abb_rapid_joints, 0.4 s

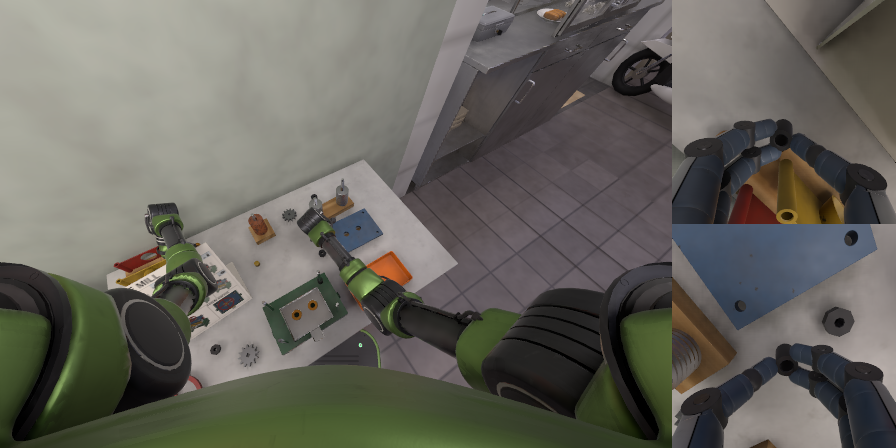R joints -37 19 69 -24 -55 -139, 548 87 70, 0 1 -100, -100 -9 0, 9, tips 0 -14 145, 12 14 146, -12 11 146. L joints 39 29 53 -31 -107 -53, 438 585 70, 0 0 -100, -98 20 0, 8, tips 0 13 145, 12 -15 147, -12 -9 146. Torso joints 685. Base. Head 0 60. Camera 100 2 934, 50 0 -87, 0 -100 0
T_ROB_R: MoveAbsJ [-37.1,18.5,69.4,-24.4,-54.7,-139.4], vmax, fine, tool0;
T_ROB_R: g_MoveTo 8.7;
T_ROB_R: Set_thumb [0.0,-13.6,144.6];
T_ROB_R: Set_index [11.5,13.6,146.1];
T_ROB_R: Set_middle [-11.5,10.8,146.5];
T_ROB_L: MoveAbsJ [39.4,29.3,52.9,-31.4,-107.3,-53.5], vmax, fine, tool0;
T_ROB_L: g_MoveTo 8.3;
T_ROB_L: Set_thumb [0.0,13.4,144.5];
T_ROB_L: Set_index [11.5,-15.0,146.8];
T_ROB_L: Set_middle [-11.5,-8.9,146.0];
Set_torso [685.5];
Set_base [0.0,0.0,0.0];
Set_head [-0.1,59.9];

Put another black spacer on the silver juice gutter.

T_ROB_R: MoveAbsJ [-37.1,18.5,70.0,-24.2,-55.4,-139.8], vmax, fine, tool0;
T_ROB_R: g_MoveTo 0.0;
T_ROB_R: Set_thumb [0.0,-5.2,141.6];
T_ROB_R: Set_index [11.5,5.6,143.1];
T_ROB_R: Set_middle [-11.5,3.8,144.0];
T_ROB_L: MoveAbsJ [39.4,29.1,54.0,-31.6,-108.1,-54.0], vmax, fine, tool0;
T_ROB_L: g_MoveTo 0.0;
T_ROB_L: Set_thumb [0.0,4.3,141.0];
T_ROB_L: Set_index [11.5,-4.9,143.5];
T_ROB_L: Set_middle [-11.5,-4.7,144.1];
Set_head [0.0,59.9];
